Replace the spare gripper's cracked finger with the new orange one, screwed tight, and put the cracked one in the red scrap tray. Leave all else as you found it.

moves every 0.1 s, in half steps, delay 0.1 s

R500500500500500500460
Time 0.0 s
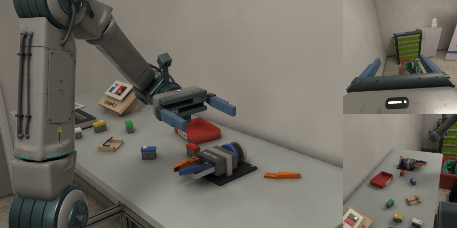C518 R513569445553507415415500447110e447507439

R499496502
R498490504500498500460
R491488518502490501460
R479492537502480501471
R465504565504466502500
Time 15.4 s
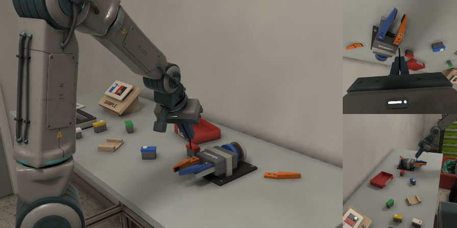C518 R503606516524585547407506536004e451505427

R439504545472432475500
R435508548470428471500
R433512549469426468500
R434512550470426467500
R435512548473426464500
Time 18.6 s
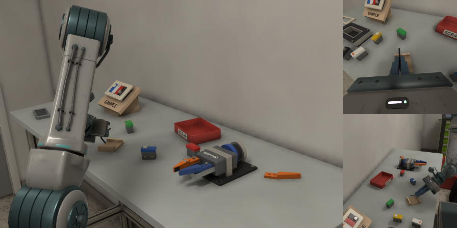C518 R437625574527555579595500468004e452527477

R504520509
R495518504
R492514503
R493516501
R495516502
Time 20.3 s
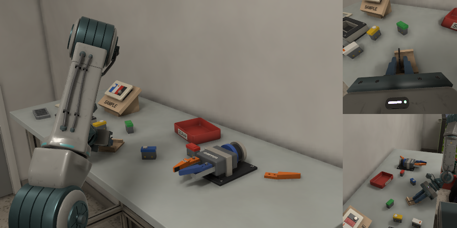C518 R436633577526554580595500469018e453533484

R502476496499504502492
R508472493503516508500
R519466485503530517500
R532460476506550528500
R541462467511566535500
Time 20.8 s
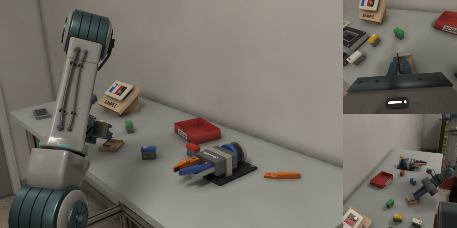C518 R438625575531555577591506459012e452528479

R547468461518578540500
R550474458521586542500
R554480456526588542500e504498497
R552486455529590540500
R552492455531590536500
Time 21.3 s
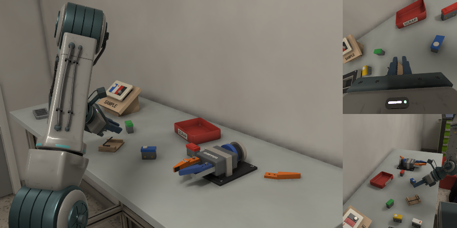C518 R450617566557560556538541417012e450525475

R547496456536590532500
R545498456537590528500
R547498456541590525500
R545496456543590522500
R545496456545590518500
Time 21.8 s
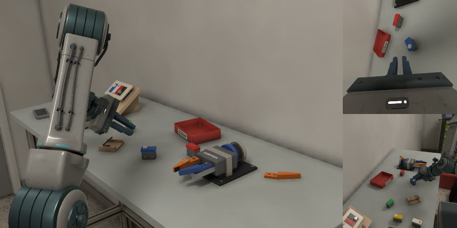C518 R462616554572566523459566437012e451526476

R542498456544590515500e513504502
R541498458546590512500e516504499
R539498459546588510500
R539496459546588506500
R539496459547590504500
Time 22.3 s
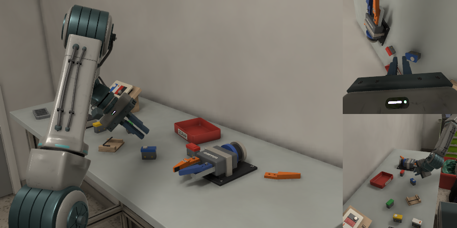C518 R472615544569572493430570515012e453526476

R538498461546590503500
R537498463546590503500
R537498463545590500500
R537498463543592499500
R533498465544592498500e519488476
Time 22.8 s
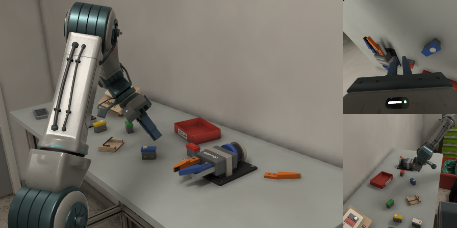C518 R482614534554580474471547584012e456524472

R535498466542592497500
R535498466541592498500
R534496468541592498500
R534498468538594499500
R534498468536594500500
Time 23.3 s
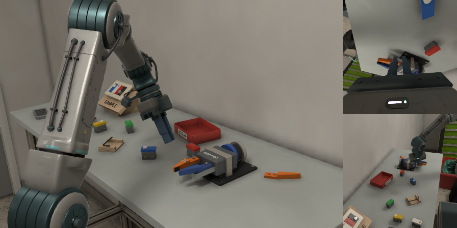C518 R491614525532590470548512587012e460520465

R535498471536594500500
R535496471535594502500
R535498471534594504500
R536500473533590506500
R532504476530584506500
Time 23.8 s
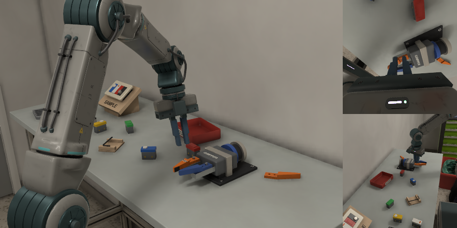C518 R500613517510598483598494521012e462516456

R528508481523568507500
R522514487518552505500e511494479
R513516493512530504500
R505512496506514501500
R501508498502504501500
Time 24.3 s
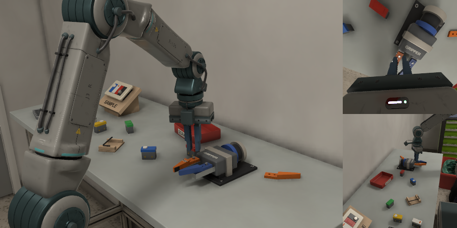C518 R506616513500600499594500466012e464514450

hold
hold
hold
R499502502
R497506501
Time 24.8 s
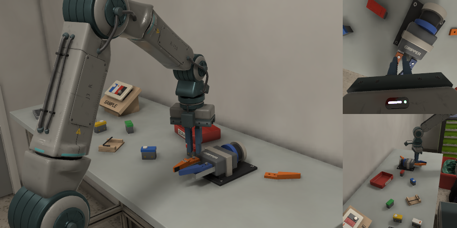C518 R506617513500600500593500464012e464514450

R497512501
R496516503
R497518501
R497516501
R498512499
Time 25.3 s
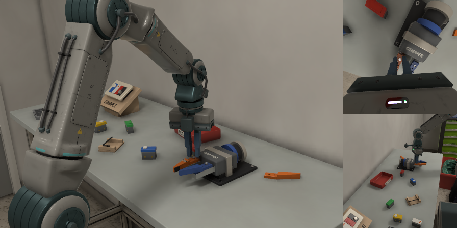C518 R505621513500600500593500464012e465514451

R500508500500500500488
hold
hold
hold
R500500500500492500500
R500500500500450500500
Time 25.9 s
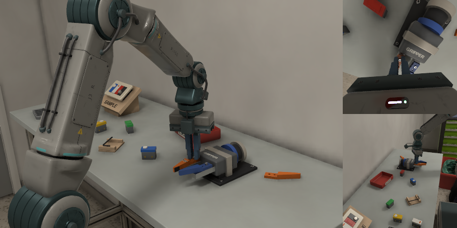C518 R506622513500600500593500464007e465515452

R500500500500406500500
R500500500499380497500
R500500500499376497500
R500500500500376500500
R500500500500376500500e527504482
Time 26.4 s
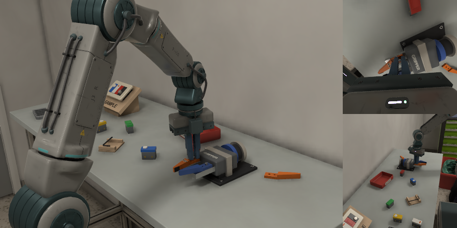C518 R505622513501600500592499540007e468515449

R502500501498374499500
R502500501499374497500
R502500501500376500500
R502500501500376500500
R502500501499376497500e529508483
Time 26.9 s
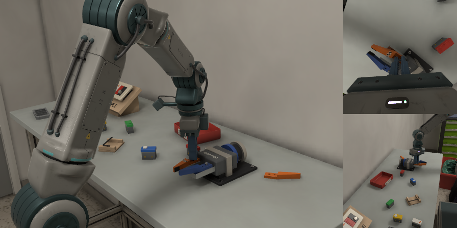C518 R505622513500600500505500600007e474516446

R502500501499376497500
R502500501501376498500
R502500501501374498500
R502498501501374498500
R502498501499376497500e539516481
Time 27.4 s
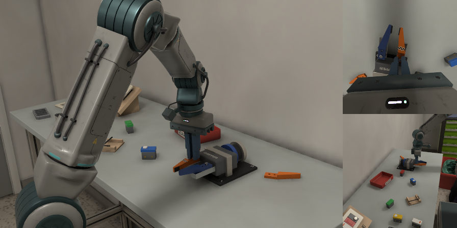C518 R505622513500600500413500549007e481518441

R502498501499376497500
R502498501499376497500
R502498501498376499500
R502498501500376500500e545526478
R502498501501376498500
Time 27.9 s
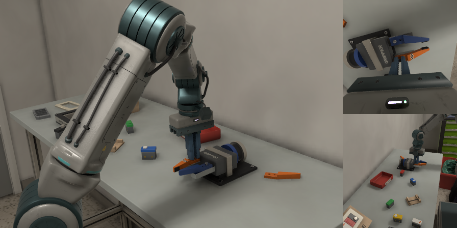C518 R505622513500600499417500444007e490522436

R502498501501376498500
R502500501499376497500e548536480
R502500501501376498500
R503498499501376498500
R503498499501384498500
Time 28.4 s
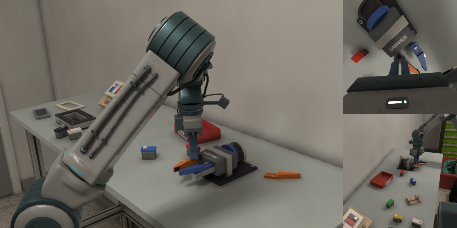C518 R505622513500600500514500401007e502531431

R503498499498424499500
R503500499500470500500e515516497
hold
hold
R503500499498502499514
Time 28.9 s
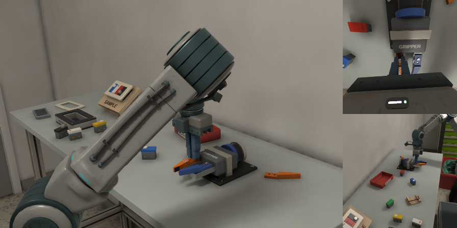C518 R505622513499600500565501424006e509537429

R503500499498502499506
hold
R498500499500500500500
R498500499500508500500
R498500499500550500500
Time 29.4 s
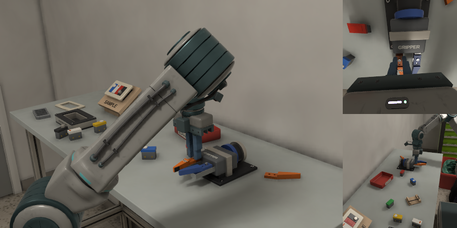C518 R506622513500600500564500423012e509537429

R498500499502594501500
R499498502502618501500
R500496500501624503500e456462516
R500498500501626503500
R498500499499624502500
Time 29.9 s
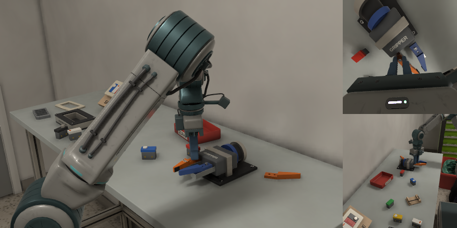C518 R506622513500600500492500400012e500529432

R500500500499624502500
R499498502502624501500e459476519
R500498500502624501500
R498500499499624502500
R500500500499624502500
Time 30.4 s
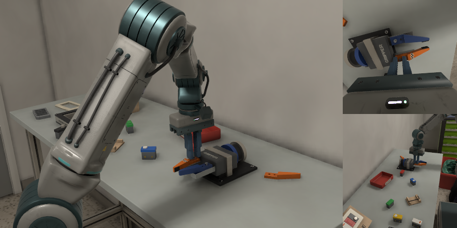C518 R505621513500600500407500463012e489521437

R500500500502624501500
R500500500502624501500
R500500500501624503500e474490516
R500500500501626503500
R501500498501626503500
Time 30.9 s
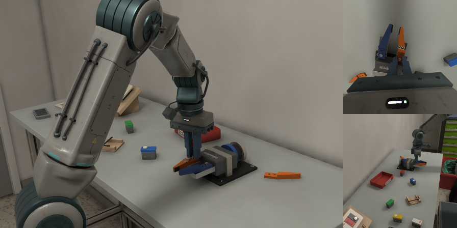C518 R505621513500600500418500558012e479517442

R497500501500624500500
R499500502500624500500
R500500500501624503500e480496512
R501500498501624503500
R501500498500624500500
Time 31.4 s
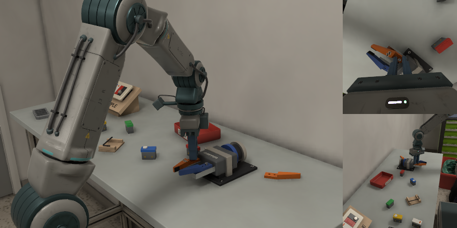C518 R505621513500600500527500596012e472516446

R499500502500624500500
R499500502502626501500
R501502498502626501500
R498502499502624501500e486500511
R500502500500616500488
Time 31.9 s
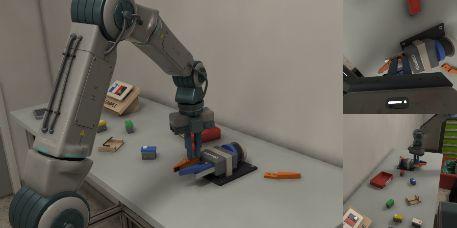C518 R506622513500600500598500519012e467515450

R503502499500576500500
hold
R500502500500504500500
R500502500500492500500
R500502500500450500500
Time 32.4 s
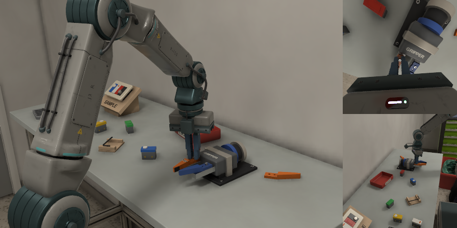C518 R506622513500600500593500464007e465515452

R500502500500404500500
R500500500498380499500
R500500500498374499500
R500500500500374500500e526504484
R500500500500376500500
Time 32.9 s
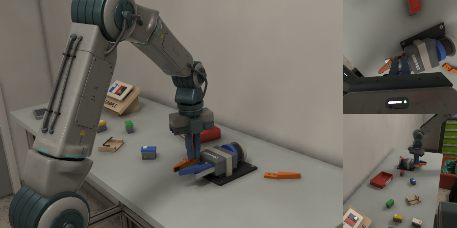C518 R505622513500600500592500540007e468515450

R500500500500376500500
R502500501499376497500
R502500501499374497500
R502500501499374497500e529506483
R501500503500376500500
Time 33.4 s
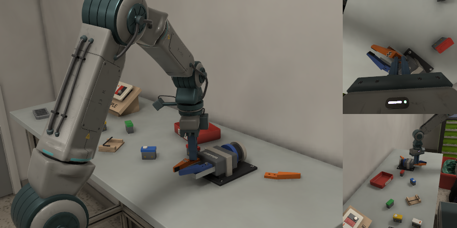C518 R505622513500600500505500600007e473516446

R501500503500376500500
R501500503501376498500
R501500503501376498500
R501500503499376497500e537514481
R501500503499374497500
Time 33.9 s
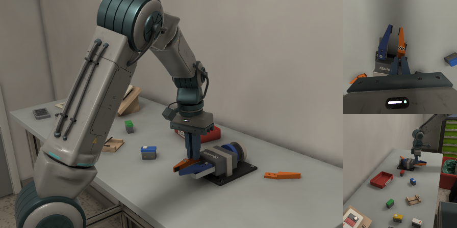C518 R505622513500600500413500549007e481518441

R501500503501374498500
R501500503500376500500
R501500503500376500500
R501500503501376498500e545528478
R501500503501374498500
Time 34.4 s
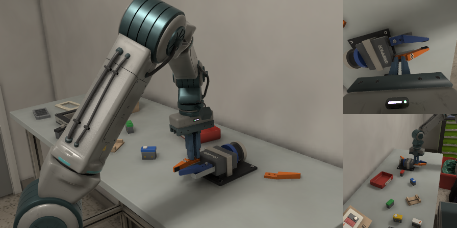C518 R505622513499600499417499444007e491522436

R502498501501374498500
R502498501501376498500
R502498501501376498500e550540481
R502498501501376498500
R502498501501384498500
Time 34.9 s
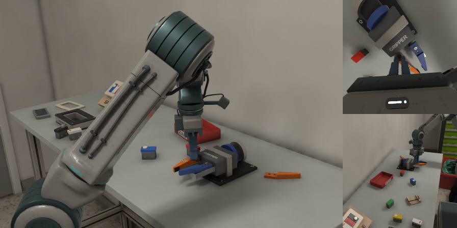C518 R505622513500600500514500401007e502531431

R502500501501424498500
R502500501
hold
hold
R502500501500502500514
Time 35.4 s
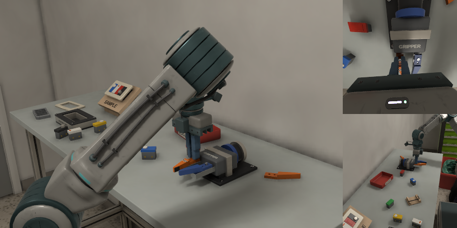C518 R505622513500600500565500424007e508536429

R502500501500502500506
hold
hold
R498500499500526500500
R498500499500572500500e476476508
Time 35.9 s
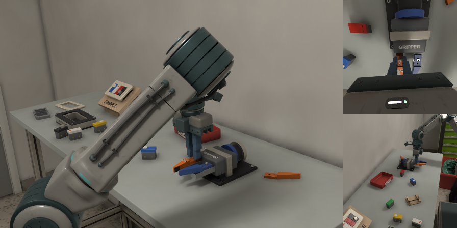C518 R505622514500600500564500423013e508536429

R498498499499610502500
R500498500501624503500
R499498502502624501500
R500498500502624501500
R500498500501624503500e457470518
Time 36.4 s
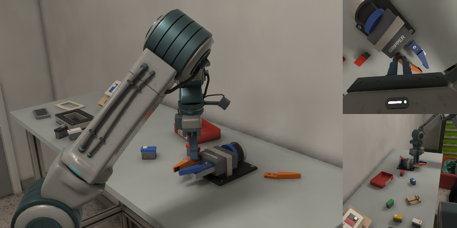C518 R505622513500600500481500402013e499528432

R500500500501624503500
R500500500499624502500
R497500501499624502500
R500500500502624501500e464482518
R500500500502624501500
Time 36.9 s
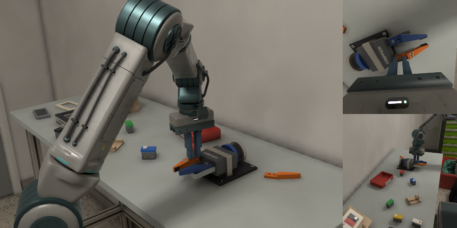C518 R505621513500600500404500473013e487521438

R501500498501626503500
R499498502501624503500
R500500500499624502500
R500500500499624502500
R500500500502624501500e478494513
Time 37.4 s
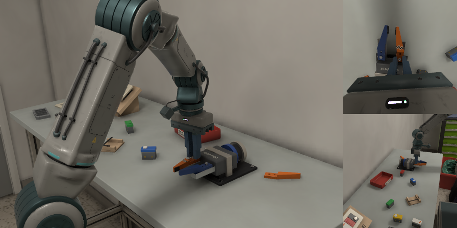C518 R505621513500600500433500574013e478517443

R500500500502624501500
R499500497502626501500
R500500500499626502500
R500500500499624502500
R500500500502624501500
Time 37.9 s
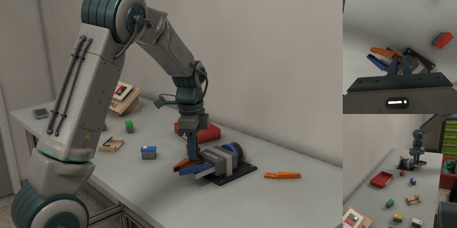C518 R505621513500600500537500593013e472516447

R498500499502624501500
R498500499502624501500e484498510
R502502501499624502500
R503504499499624502500
R500502500500598500487
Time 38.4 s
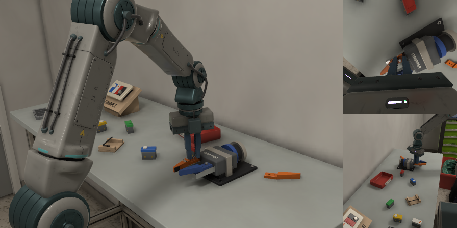C518 R505622513500600500600500508013e467515450

R498502499500552500500
hold
hold
R500500500500472500500
R500500500501426498500
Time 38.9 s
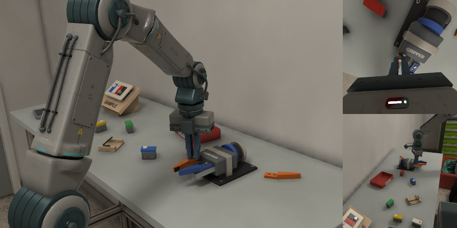C518 R506622513500600500593500464007e465515452

R500500500501390498500
R500500500500378500500
R500500500498376499500e526502484
R500500500499374497500
R500500500501374498500
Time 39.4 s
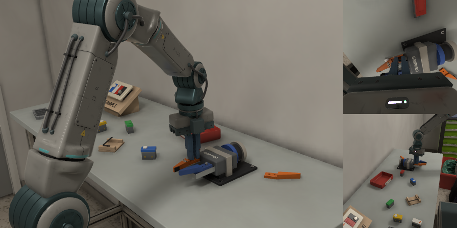C518 R505622513500600500587500549007e469515449

R502500501500376500500
R502500501498376499500
R502500501499376497500e526506484
R502500501499376497500
R501498503501376498500
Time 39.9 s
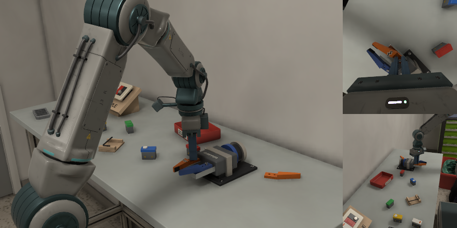C518 R505622513500600500494500600007e475516445

R501498503500376500500
R503498504501374498500e534512481
R503498504499374497500
R503498504501376498500
R501498503501376498500
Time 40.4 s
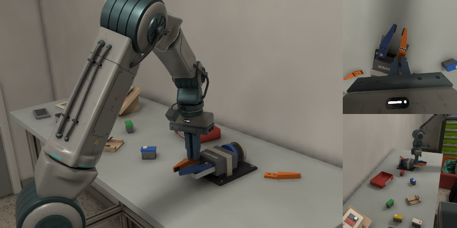C518 R505622513500600500413500549007e482519441

R501498503501376498500e540518478
R501498503501374498500
R501498503501376498500
R501498503501376498500
R501498503499376497500e547532479
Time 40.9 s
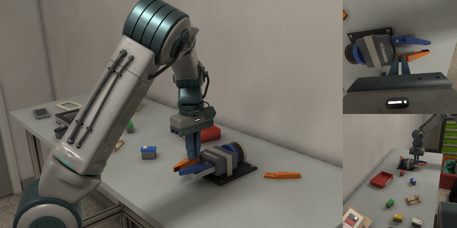C518 R505622513500600500424500435007e492523435

R501498503499376497500
R501498503501376498500
R501498503500374500500
R501498503500374500500e549546482
R502498501501402498500
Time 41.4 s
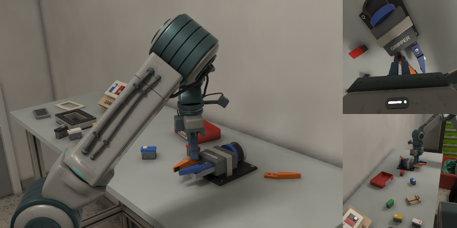C518 R505622513500600499525500403007e504532431

R502498501501450498500
hold
hold
R502498501500500500514
R502498501500500500506
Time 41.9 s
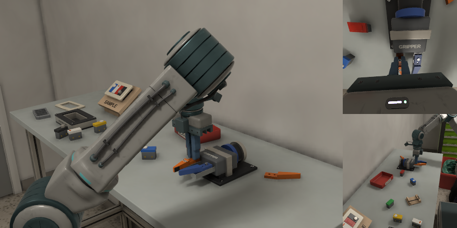C518 R505622513500600500565500424007e508537429

hold
R498502499500502500500
R498502499500510500500
R498500499502550501500
R500498500501594503500
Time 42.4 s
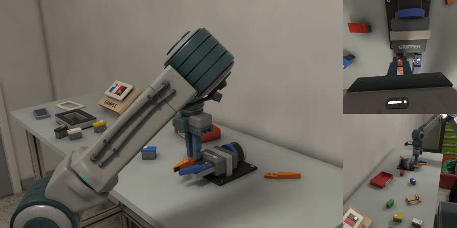C518 R505622513500600500563500422013e508536429

R499496502501618503500e459460515
R499498502499624502500
R498498499499626502500
R498498499500624500500e452468518
R500500500502624501500
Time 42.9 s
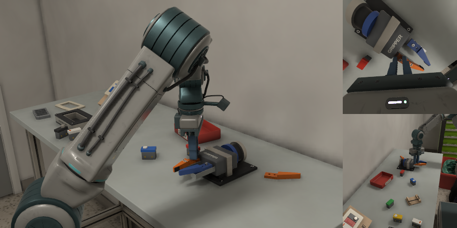C518 R505621513499600500470500404013e498527433

R500500500502624501500
R500498500501624503500
R500500500499624502500
R500500500501626503500e468484519
R500500500502624501500
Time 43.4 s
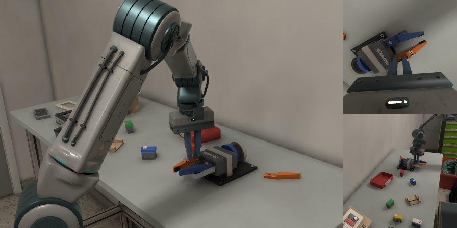C518 R505621513500600500401500484013e486520438

R501500498500624500500
R500500500499624502500
R499500502501624503500
R501500498502624501500
R501500498502624501500e476494512
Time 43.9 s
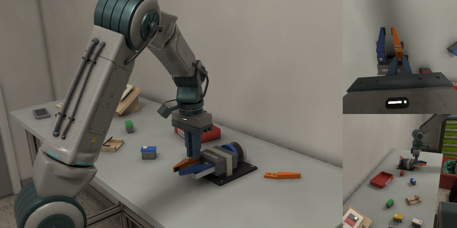C518 R505621513500600500442500581013e478517443

R500500500502624501500
R500500500501626503500
R498500499499626502500
R498500499499624502500
R500500500502624501500
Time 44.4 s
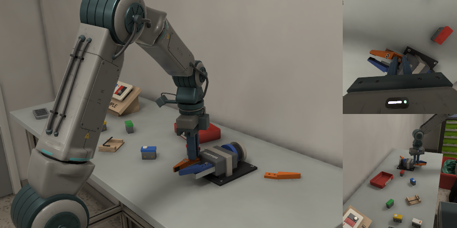C518 R505621513500600500537500593013e471515447

R500500500502624501500e484496510
R500502500502624501500
R501502498499624502500
R500502500499616502487
R499502502500576500500
